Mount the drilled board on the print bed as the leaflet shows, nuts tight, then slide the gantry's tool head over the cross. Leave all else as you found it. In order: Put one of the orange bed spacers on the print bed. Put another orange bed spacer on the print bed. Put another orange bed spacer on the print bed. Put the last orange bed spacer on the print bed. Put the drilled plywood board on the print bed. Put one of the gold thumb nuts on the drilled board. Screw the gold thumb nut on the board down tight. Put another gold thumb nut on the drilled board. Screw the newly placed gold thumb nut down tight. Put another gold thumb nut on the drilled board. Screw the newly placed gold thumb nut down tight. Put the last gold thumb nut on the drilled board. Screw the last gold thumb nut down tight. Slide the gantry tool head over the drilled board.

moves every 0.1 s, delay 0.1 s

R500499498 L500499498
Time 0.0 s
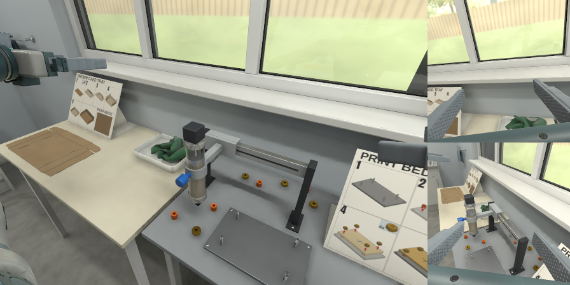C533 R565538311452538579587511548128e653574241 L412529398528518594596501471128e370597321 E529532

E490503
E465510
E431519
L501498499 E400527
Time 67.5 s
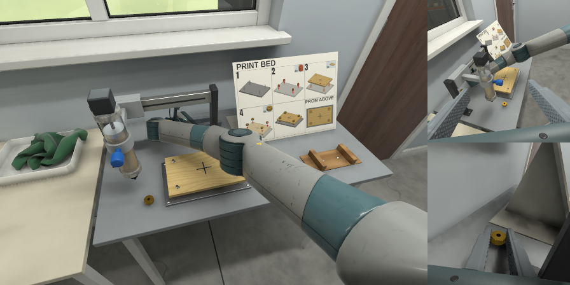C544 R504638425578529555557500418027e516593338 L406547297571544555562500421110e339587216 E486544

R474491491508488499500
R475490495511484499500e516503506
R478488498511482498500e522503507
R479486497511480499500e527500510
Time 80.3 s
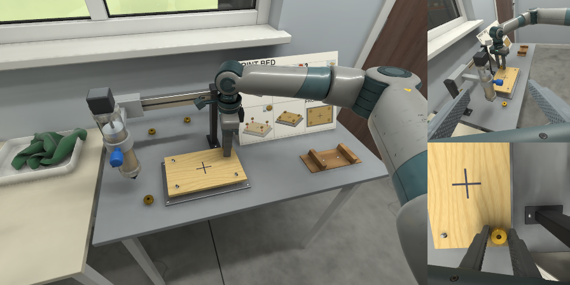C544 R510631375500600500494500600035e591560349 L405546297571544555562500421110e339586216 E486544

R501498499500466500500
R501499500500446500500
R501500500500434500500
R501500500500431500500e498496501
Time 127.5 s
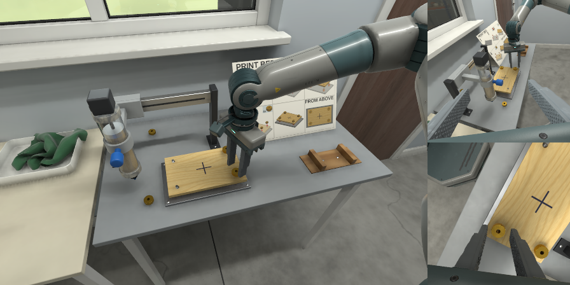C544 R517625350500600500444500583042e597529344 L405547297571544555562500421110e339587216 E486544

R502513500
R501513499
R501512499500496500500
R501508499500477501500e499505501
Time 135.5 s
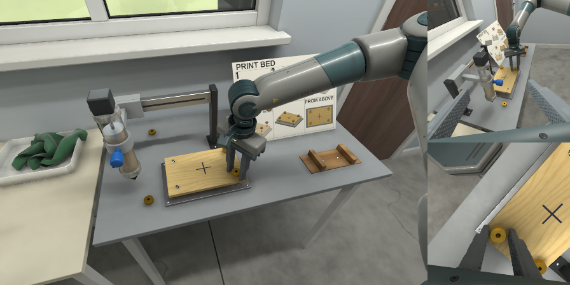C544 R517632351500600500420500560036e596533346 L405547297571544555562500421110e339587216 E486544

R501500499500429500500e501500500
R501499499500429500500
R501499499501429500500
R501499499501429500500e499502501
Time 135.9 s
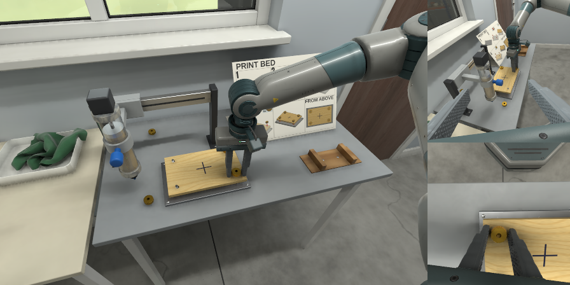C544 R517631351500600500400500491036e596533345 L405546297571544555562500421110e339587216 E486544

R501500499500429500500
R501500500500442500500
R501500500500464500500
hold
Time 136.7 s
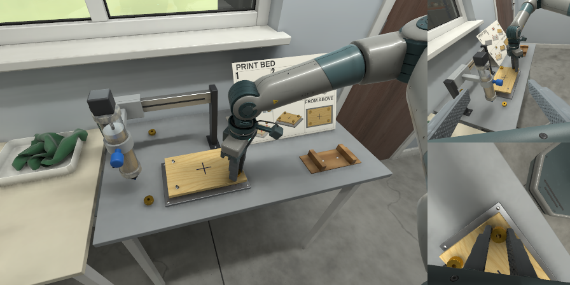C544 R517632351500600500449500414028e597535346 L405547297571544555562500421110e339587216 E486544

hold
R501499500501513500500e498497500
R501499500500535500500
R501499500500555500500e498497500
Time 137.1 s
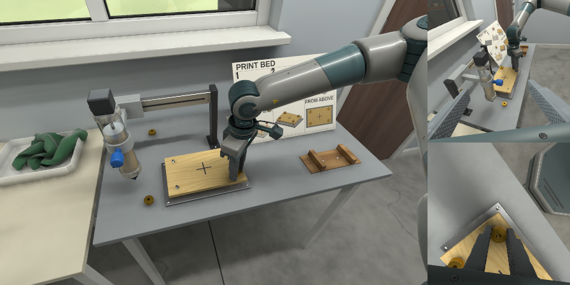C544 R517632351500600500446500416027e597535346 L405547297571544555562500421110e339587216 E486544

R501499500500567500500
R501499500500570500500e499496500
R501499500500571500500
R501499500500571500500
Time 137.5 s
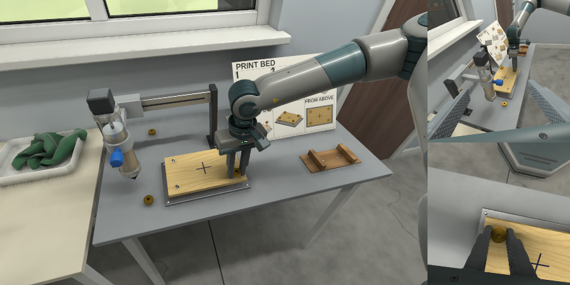C544 R517632351500600500402500480027e596534346 L405546297571544555562500421110e339587216 E486544

R501499500500571500500e498499501
R501499500500571500500
R501499500500571500500e499496500
R501499500500571500500
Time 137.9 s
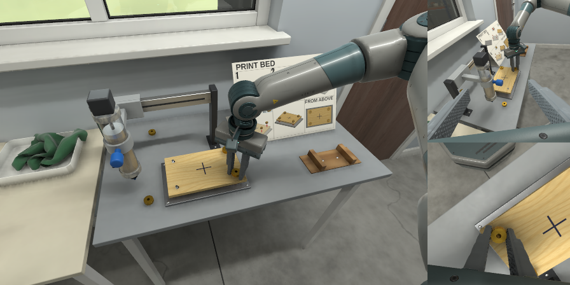C544 R517632351500600500419500559027e596534346 L405547297571544556562500421110e339587216 E486544

R501499500500571500500
R500499500500571501500e499499500
R500499500500571501500
R500499500500571501500
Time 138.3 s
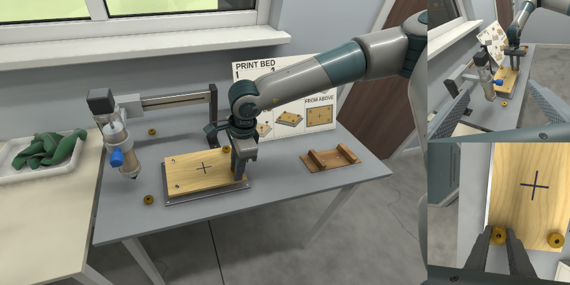C544 R517632351500600500489500599027e596533346 L405546297571544555562500421110e338587216 E486544

R500499501500571501500e500498500
R500498501500572501500
R500498501500572501500
R500498501500571501500e499498500
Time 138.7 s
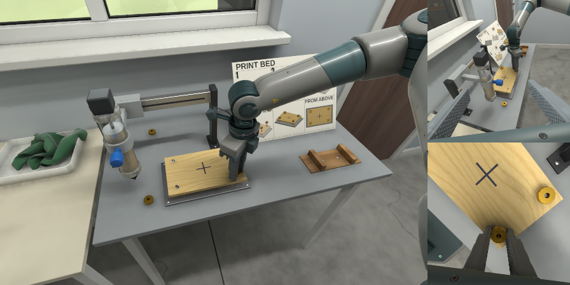C544 R517632351500600500566500575027e595532346 L405547297571544555562500421110e339587216 E486544

R500498501500571501500
R501498501500571500500
R501498501500571500500e499498500
R501498501500571500500
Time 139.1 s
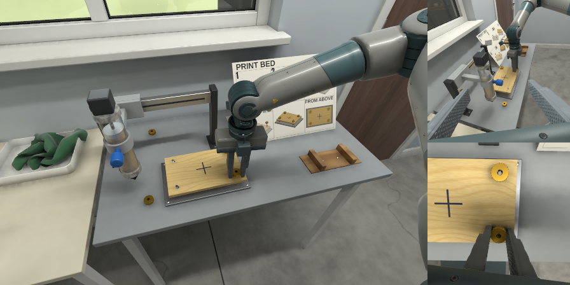C544 R517632350500600500599500512027e595532346 L405547297571544555562500421110e339587216 E486544

R501498501500571500500e498496500
R501498501500572500500
R501498501500572500500e498496500
R501498501500559500500
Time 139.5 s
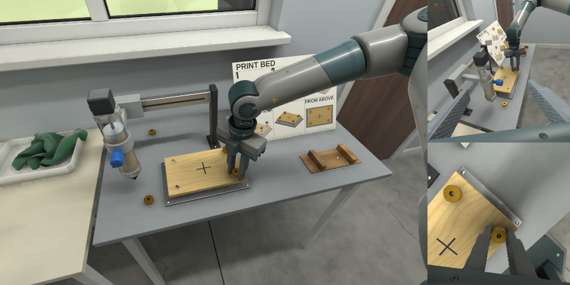C544 R517632351500600500568500427027e595532346 L405547297571544555562500421110e339587216 E486544

R501498501500536500500
hold
hold
R501498501500501500500
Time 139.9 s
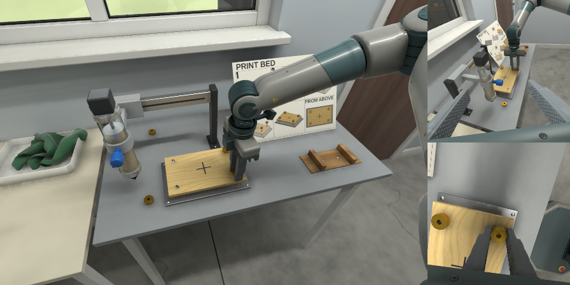C544 R517632351500600500532500405027e595531346 L405547297571544555562500421110e339587216 E486544

hold
hold
R501498501500500500510
R501498501500500500508
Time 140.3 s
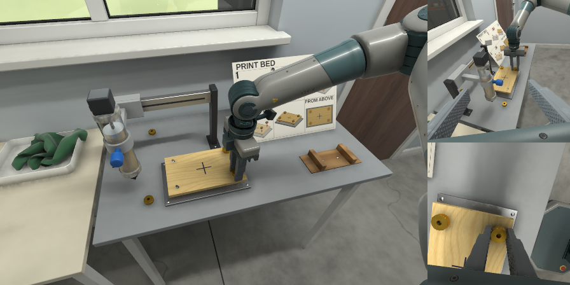C544 R517632351500600500531500405027e595531346 L405547297571544555562500421110e339587216 E486544

hold
hold
R501499499501496500500
R501499499501476500500
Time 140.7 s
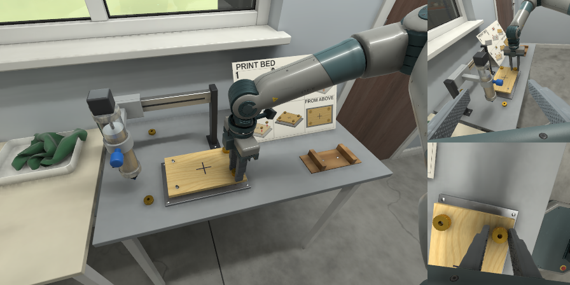C544 R517632351500600500531500405035e595531345 L405547297571544555562500421110e339587216 E486544

R501499499500454500500e501500500
R501500499500438500500
R501500499500431500500
R501499499500429500500e500502501
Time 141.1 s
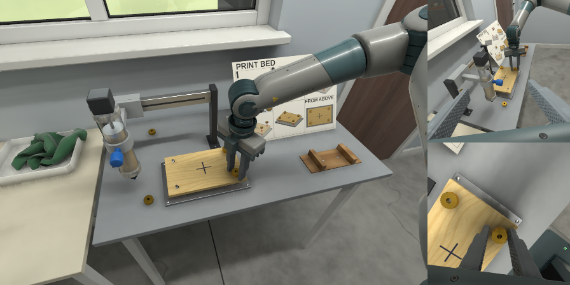C544 R517631351500600500574500433035e595531345 L405546297571544555562500421110e339587216 E486544

R501499499500429500500
R501499499500429500500e500502501
R501500499501429501500e500503500
R501500499501429501500
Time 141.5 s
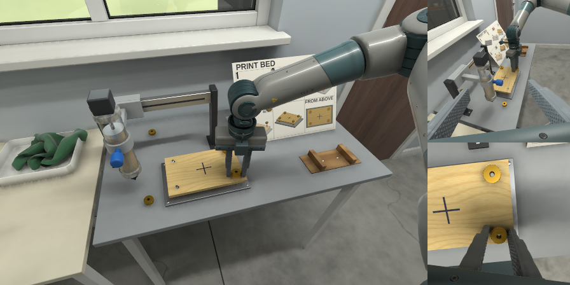C544 R517632351500600500600500510035e595532346 L405547297571544556562500421110e339587216 E486544

R501500499500429500500
R501499499500429500500e501500500
R501499500500429500500
R501499500500429500500
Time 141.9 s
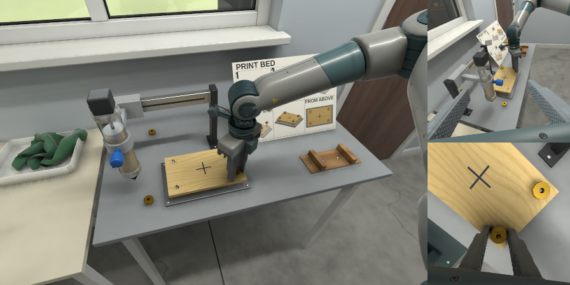C544 R517632351500600500568500574035e596533346 L405547297571544555562500421110e339587216 E486544

R501499499500429500500e499502501
R501499499501429500500
R501499500501429500500
R501500499500429500500e501501500
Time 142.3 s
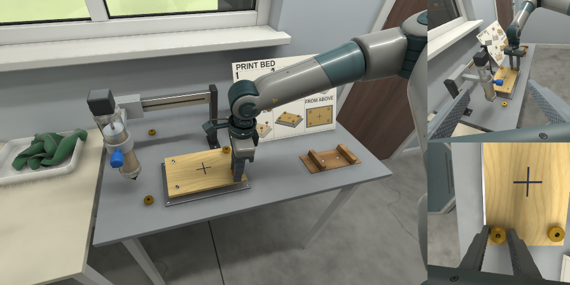C544 R517632351500600500491500600035e596533346 L405547297571544555562500421110e339587216 E486544

R501500500500429500500
R501499500500429500500
R501499500500429500500e501500500
R501499499500429500500
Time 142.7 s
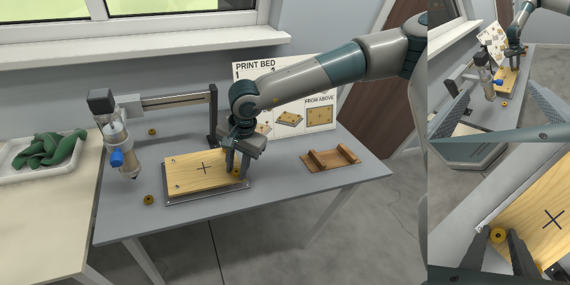C544 R517631351500600500414500551035e596533345 L405546297571544555562500421110e339587216 E486544

R501499499500429500500
R501499499501429500500e498502501
R501500499501429500500
R501500499501429500500e498501501
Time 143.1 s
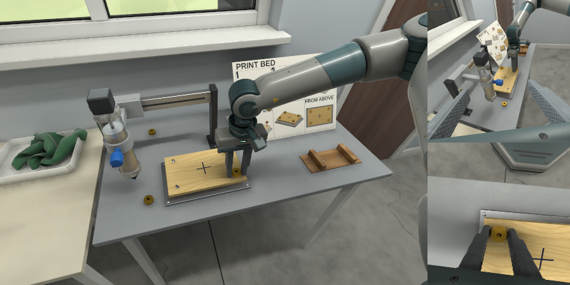C544 R517632351500600500404500471035e596534345 L405547297571544555562500421110e339587216 E486544

R501500499500433500500
R501499500500452500500
hold
hold
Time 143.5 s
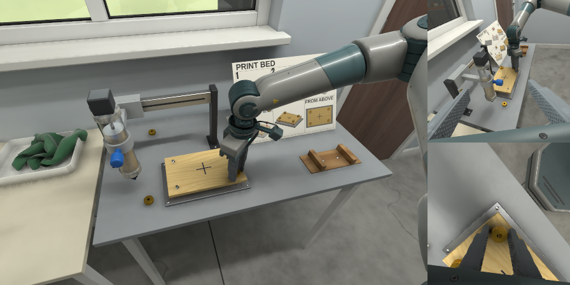C544 R517632351500600500442500418035e597535346 L405547297571544555562500421110e339587216 E486544

R501499499500498500465
hold
hold
hold
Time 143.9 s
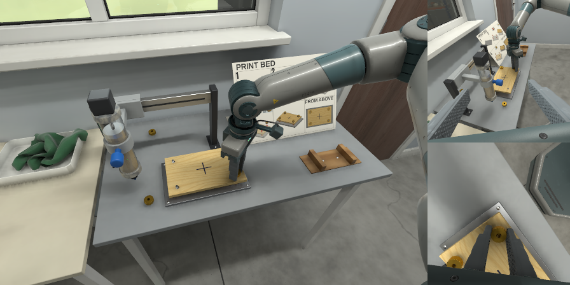C544 R517632351500600500449500414027e597535346 L405547297571544555562500421110e339587216 E486544

R501499500501504500500
R501499500500524500500e498497500
R501499500500546500500
R501499500500562500500
R501499500500569500500e499497500
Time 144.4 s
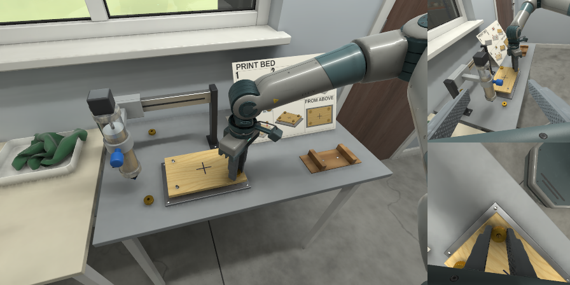C544 R517632351500600500431500428027e596534346 L405547297571544555562500421110e339587216 E486544

R501499500500571500500
R501499500500571500500
R501499500500571500500e497500501
R501499500500571500500
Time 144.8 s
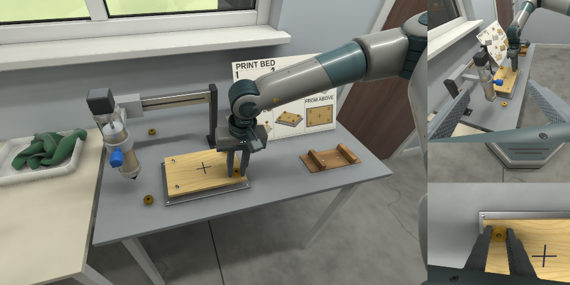C544 R517631351500600500400500500027e596533346 L405546297571544555562500421110e338587216 E486544

R501499500500571500500e497499501
R501499500499571500500e499497500
R500499500499571501500
R500499500500571501500
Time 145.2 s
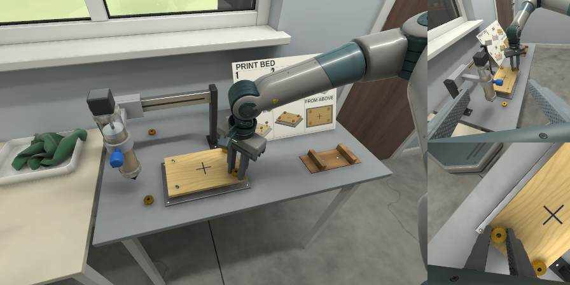C544 R517632351500600500433500574027e596533346 L405547297571544555562500421110e339587216 E486544

R500499500500571500500e498499501
R500499500500571500500
R500499500500571500500e499496500
R500499501500571501500
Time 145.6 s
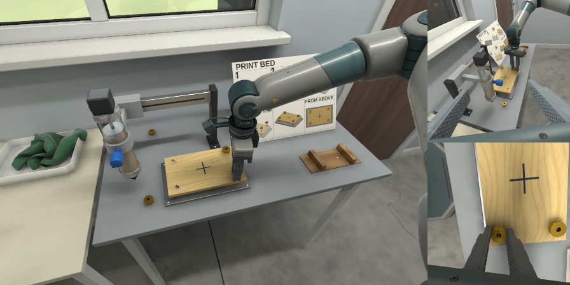C544 R517632351500600500510500600027e596533346 L405547297571544555562500421110e339587216 E486544

R500499501500571501500
R500499501500572501500e499499500
R500499501500572500500
R500499501500571500500
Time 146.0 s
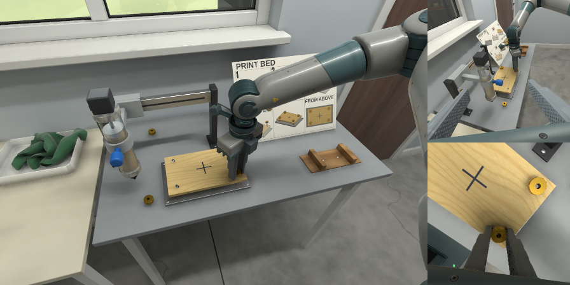C544 R517632351500600500573500568027e596532346 L405546297571544555562500421110e338587216 E486544

R501499501500571500500e499497500
R501499501500571500500
R501499501500571500500
R501498501500571500500e498498500
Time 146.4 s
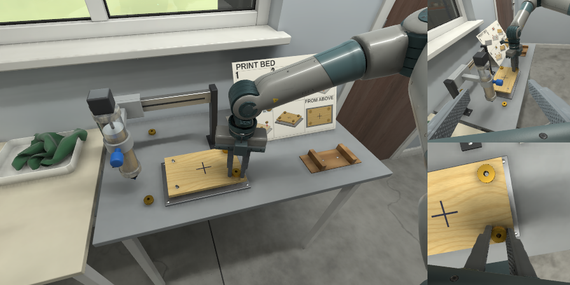C544 R517632351500600500598500481027e595532346 L405547297571544556562500421110e339587216 E486544

R501498501500571500500
R501498501500568500500
R501498501500549500500
hold
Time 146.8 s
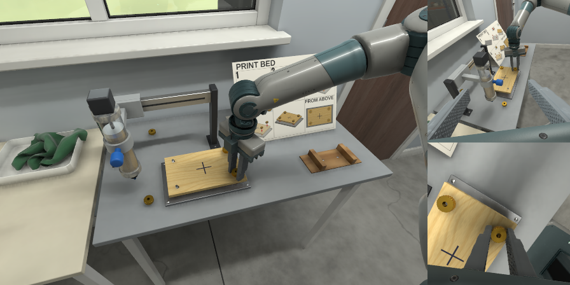C544 R517632351499600500552500415027e596531345 L405546297571544555562500421110e339587216 E486544

hold
hold
hold
R501498501500500500510
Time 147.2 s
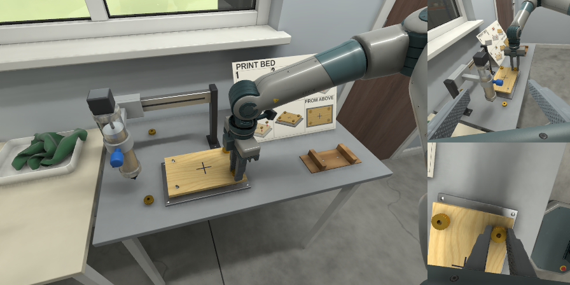C544 R517632351499600500532500405027e596532345 L405546297571544555562500421110e339587216 E486544

R501498501500500500509
hold
hold
R501500498500496500500e496498501
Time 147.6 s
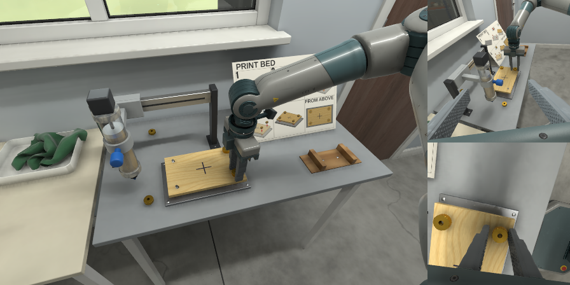C544 R517632351499600500531500405036e596531345 L405546297571544555562500421110e339587216 E486544

R501500499500477500500e496499501
R501499499500454500500
R501499499500438500500e501501500
R502499499501431500500
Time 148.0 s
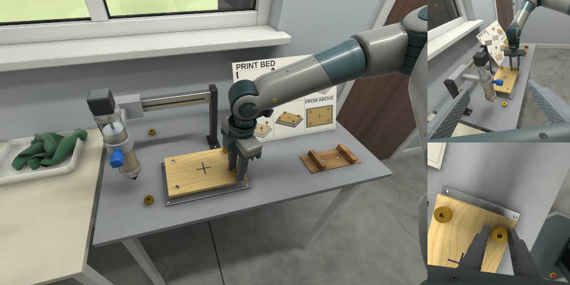C544 R517632351500600500551500414036e595531345 L405547297571544556562500421110e339587216 E486544

R501500499501429500500
R501499499501429500500e499503501
R501499499500429500500
R501499500500429500500e500499500
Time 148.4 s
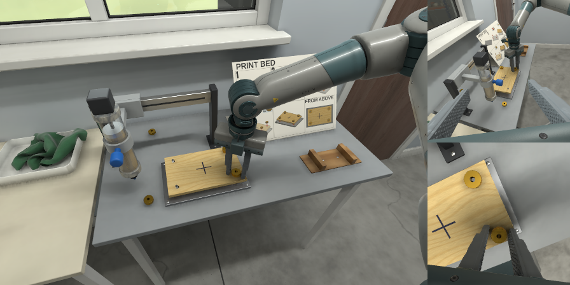C544 R517632351500600500598500479036e595532345 L405546297571544555562500421110e339587216 E486544

R501500500500429500500
R501500500500429500500
R501499499500429500500e499503501
R501499499500429500500
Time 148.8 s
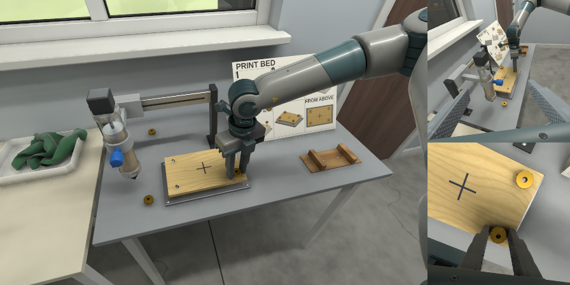C544 R517631351500600500587500549036e595532345 L405546297571544555562500421110e339587216 E486544

R501499499501429501500e500500500
R501500499500429501500
R501499500500429500500
R501499500500429500500e500501500
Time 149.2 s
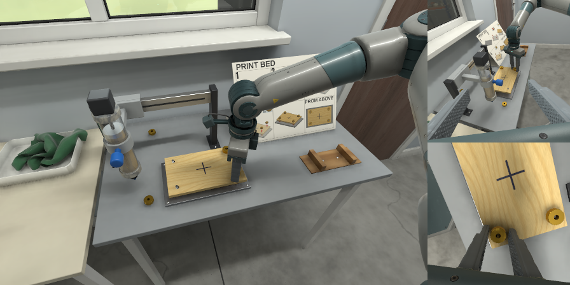C544 R517632351500600500522500598036e596533345 L405547297571544555562500421110e339587216 E486544

R501499500501429500500
R501499499501429500500
R501499499501429500500e499503501
R501500499500429500500
